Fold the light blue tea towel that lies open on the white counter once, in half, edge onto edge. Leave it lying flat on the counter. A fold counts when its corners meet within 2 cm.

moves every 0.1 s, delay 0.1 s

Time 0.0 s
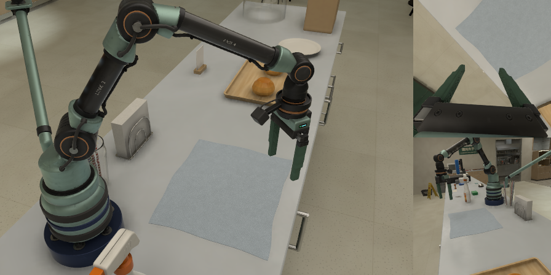C537 R541637404499600500460500592080

hold
R496500502500498500500
R490501505500495500494
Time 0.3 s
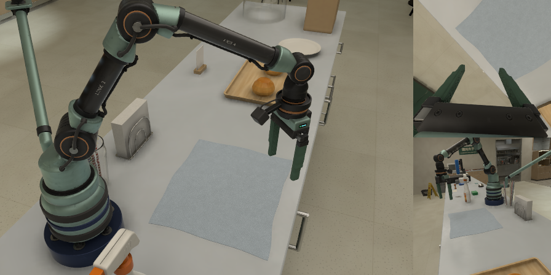C537 R541637404499600500459500591080

R480502511500491500500
R470503517500488500488
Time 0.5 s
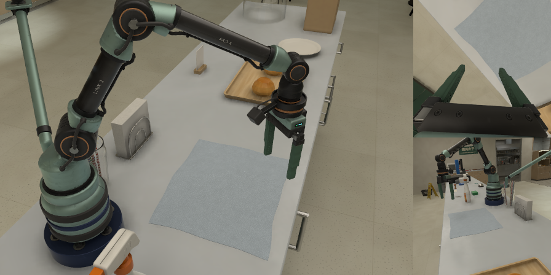C537 R538637406499600500455500589076

R461505522500486500500
R456507524500486500495
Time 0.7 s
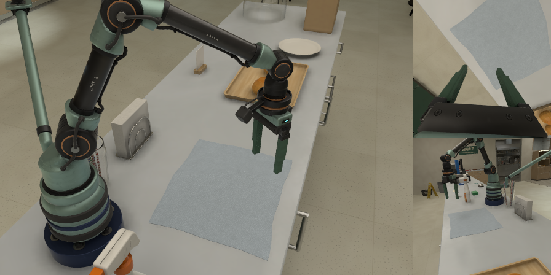C537 R531638410499600500447500585068

R453509525500486500500
R453511526500485500494
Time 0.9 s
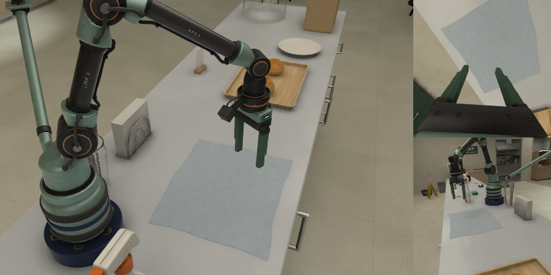C537 R521640415500600500438500578063

R454513526500485500500
R454516526500486501495
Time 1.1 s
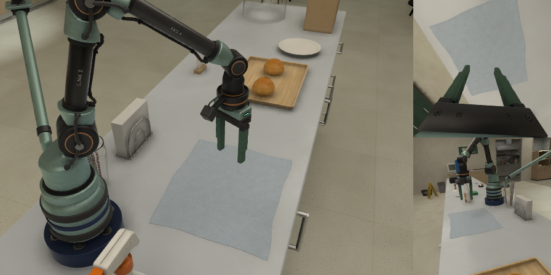C537 R510642421500600500429500571057

R455519525500486501500
R456522524500485500500
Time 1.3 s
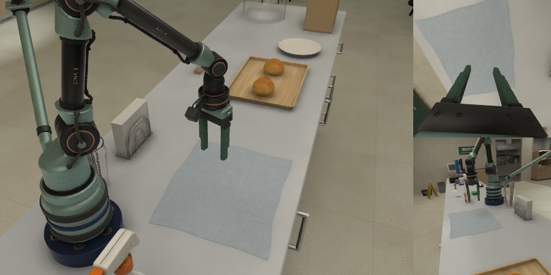C537 R500646427500600500422500563052

R459527523500485500500
R462533522500486500500
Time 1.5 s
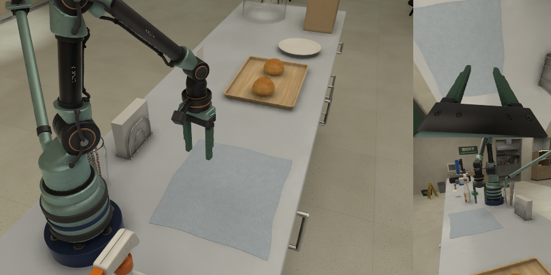C537 R491651432500600500415500553052

R468537518500487500500
R477538513500488500497
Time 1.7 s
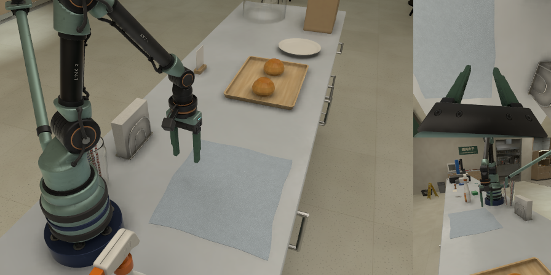C537 R483659436500600500410500544052

R487532508500492500497
R494523504500496500497
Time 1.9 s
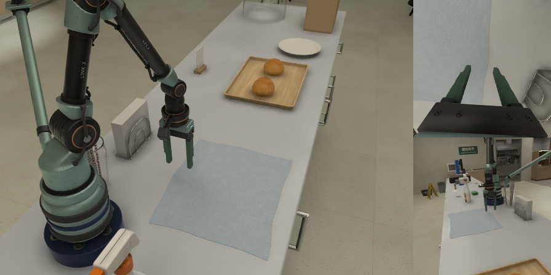C537 R479667438500600500407500536050

R498513502
hold
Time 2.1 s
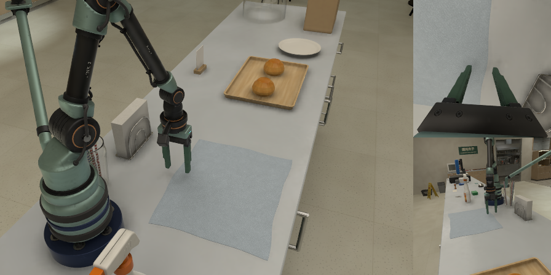C537 R478671439500600500406500534049

hold
hold
hold
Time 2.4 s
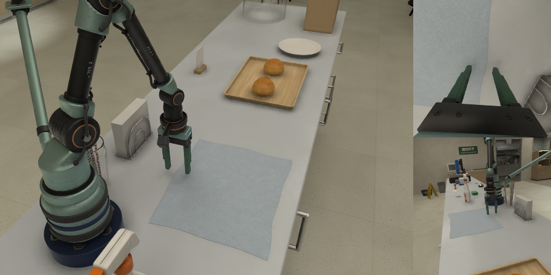C537 R478672439500600500406500534049

R500501499
R501503499
R501505499
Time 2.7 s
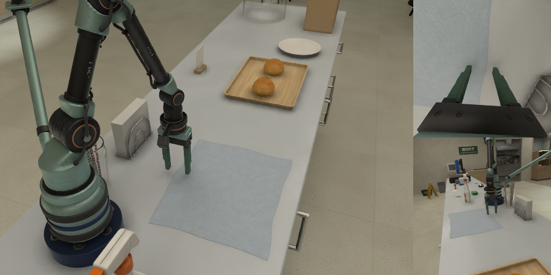C537 R478672439500600500406500534049

R501505500
R500505500
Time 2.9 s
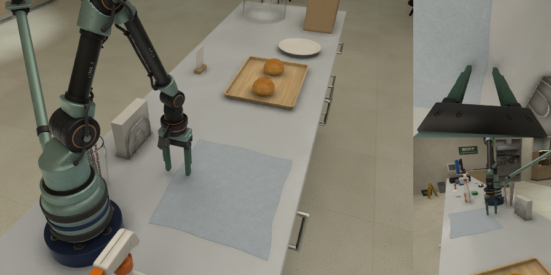C537 R478673439500600500406500534049

R500505500
R500505500
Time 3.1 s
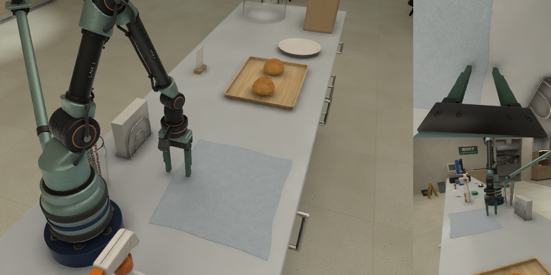C537 R478674439500600500406500534049

R500505500
R500506500
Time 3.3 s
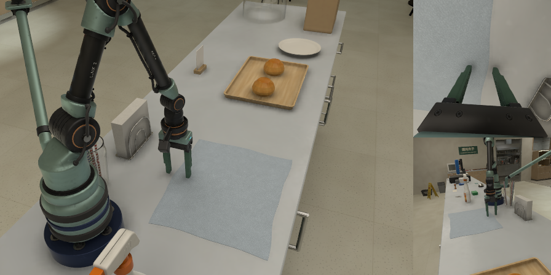C537 R478675439500600500406500534049

R500505500
R500500500
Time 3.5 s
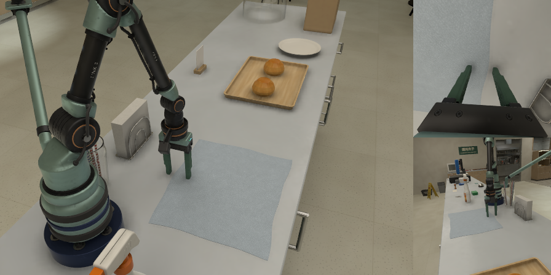C537 R478676439500600500406500534049

hold
hold
hold
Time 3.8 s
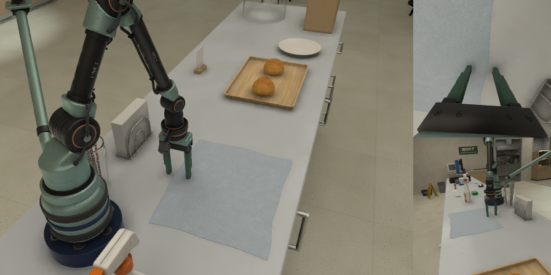C537 R478676439500600500406500534049

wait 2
R501501500
R502502499500500500492
R504502499
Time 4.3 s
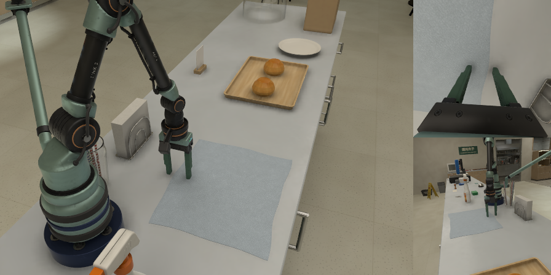C537 R478676439500600500406500534049

R505502498500500500483
R505502498
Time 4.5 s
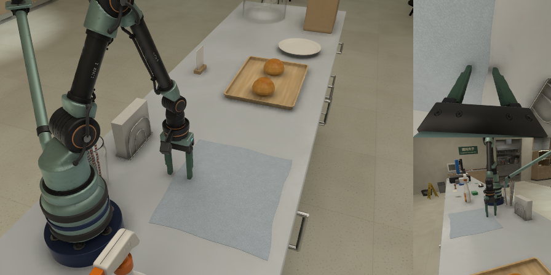C537 R479676439500600500406500534035

R504502498499500501490
R505502498500500500490
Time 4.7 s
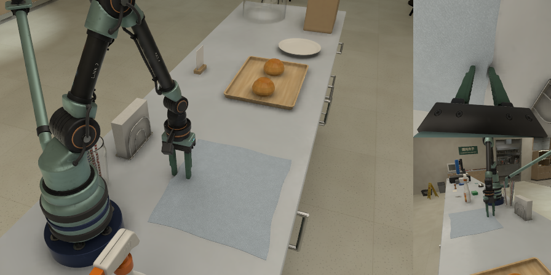C537 R481676438500600500406500534021

R505502497500500500492
R505502497
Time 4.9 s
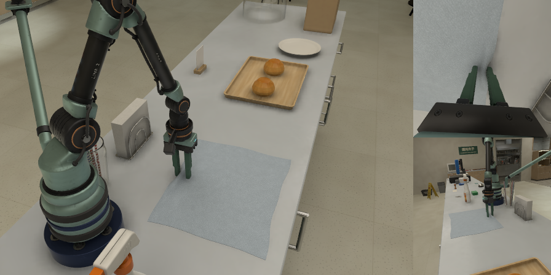C537 R482676438500600500406500534021

R505502498500500500490
R504502498500500500493
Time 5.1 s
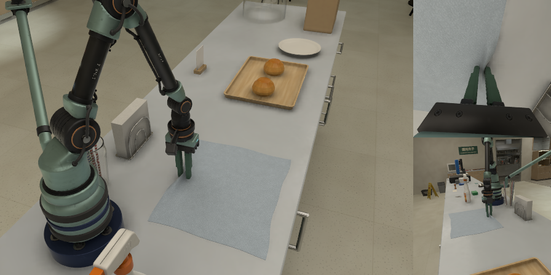C537 R483676437500600500406500534011

R503502498500500500494
hold
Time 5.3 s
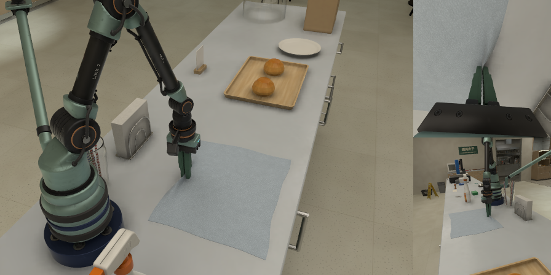C537 R483676437500600500406500534002

hold
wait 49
R502497499
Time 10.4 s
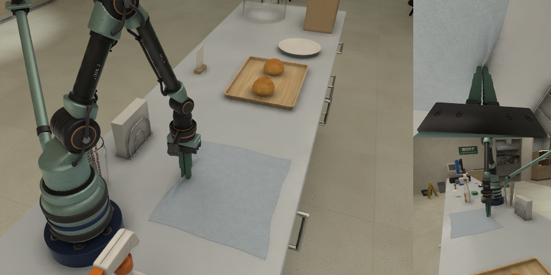C537 R484676437500600500406500534002

R504489498
R509478497
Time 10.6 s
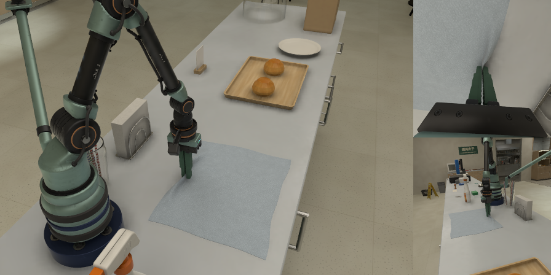C537 R484675437500600500406500534002

R514470495
R520464492
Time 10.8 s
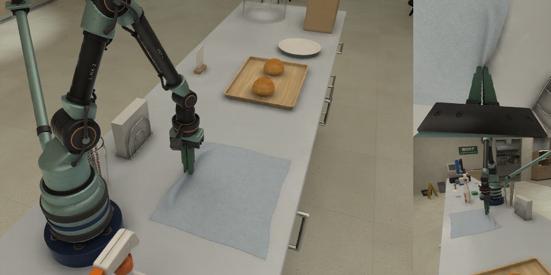C537 R487669436500600500406500534002

R525462490
R530465489
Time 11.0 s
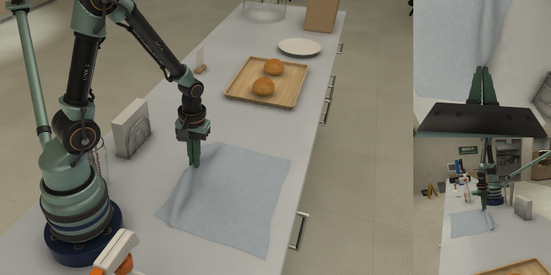C537 R493659433500600500406500534002

R534470487
R538476486
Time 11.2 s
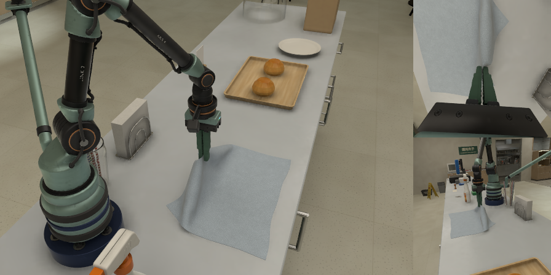C537 R498654431500600500406500534002

R542483485500501500500
R543494484
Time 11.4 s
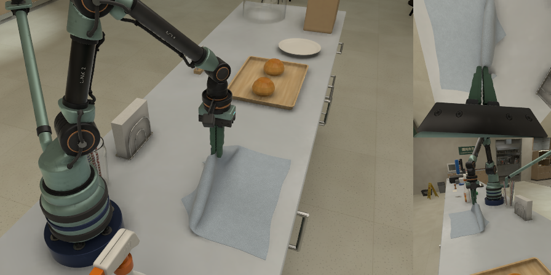C537 R507649428500600500406500534002

R544503483500500500500
R542513484
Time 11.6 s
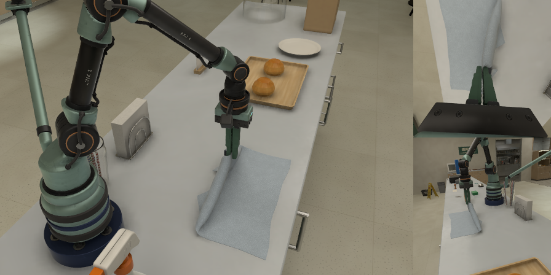C537 R517648424500600500406500535002

R538523486
R532533489
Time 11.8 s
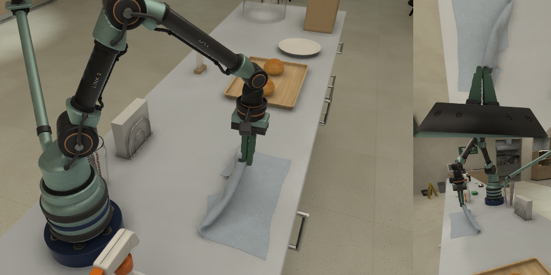C537 R526652421499600500406499535002

R525540491
R516540494
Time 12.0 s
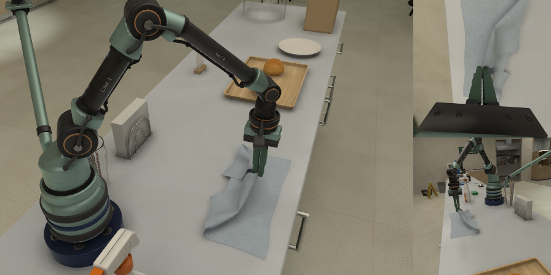C537 R532659419499600500406499535002

R509537497
R504528500
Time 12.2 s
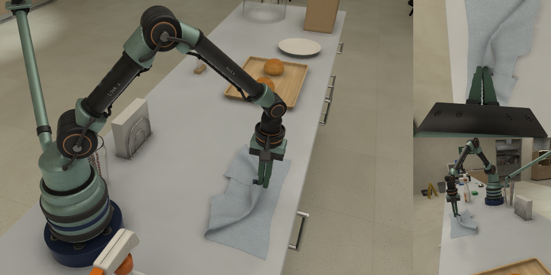C537 R535668417499600500406499535002

R501518500
R500509500
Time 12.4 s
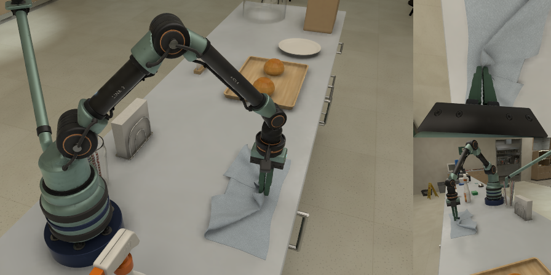C537 R536673417500600500406500535002

hold
hold
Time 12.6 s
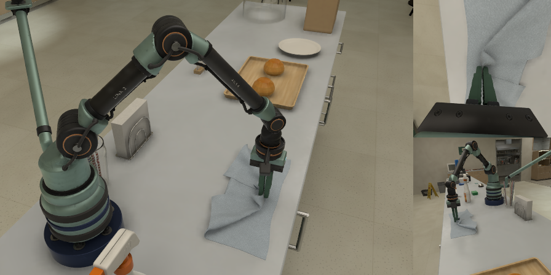C537 R536675417500600500406500535002

hold
R499500501
R497500502500500500510
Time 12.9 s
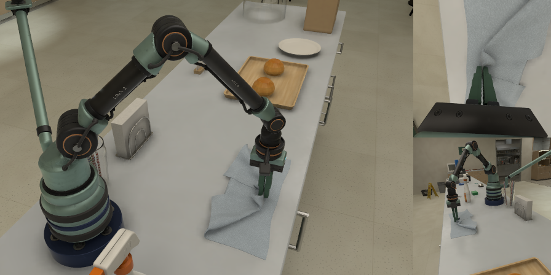C537 R536675417500600500406500535002

R495500502
R494500502500500500515
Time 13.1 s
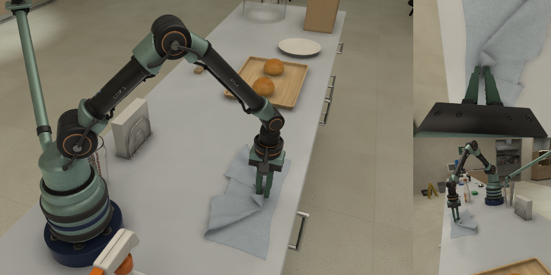C537 R535675418500600500406500535012

R496499502
R497499501
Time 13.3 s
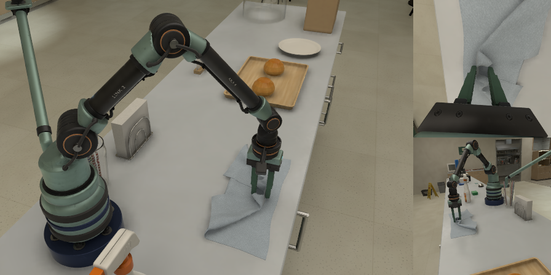C537 R534675418500600500406500535026

R497495501500501500500
R497488500500502499504
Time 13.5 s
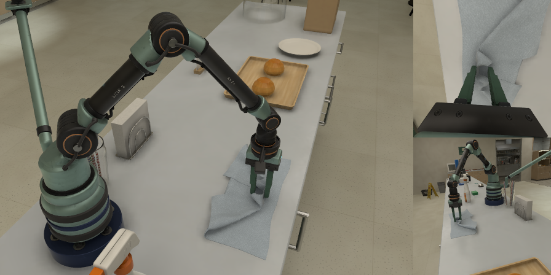C537 R533674418500600500406500535026

R492479499501504498500
R483473499501507498504
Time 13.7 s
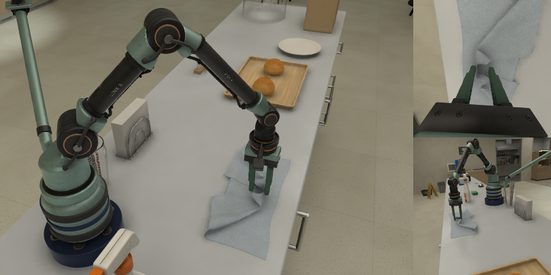C537 R532671418501600500407501537030

R471474499501508499500
R460481498501509499505
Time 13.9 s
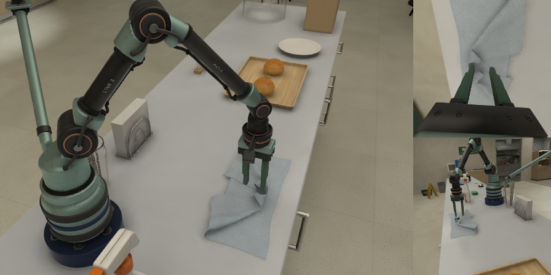C537 R527664418503600501409503542034

R454493497501509499500
R453505497501509499500
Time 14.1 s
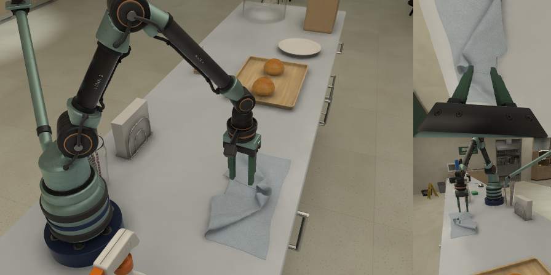C537 R518661418505600502413503548039

R461517498501509499500
R472524499501508499500
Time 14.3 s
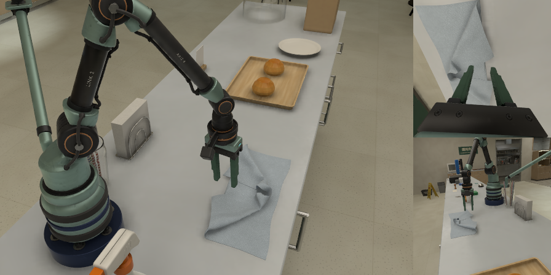C537 R508663417506600502416504554039

R485522499501506499500
R494515500501504498500
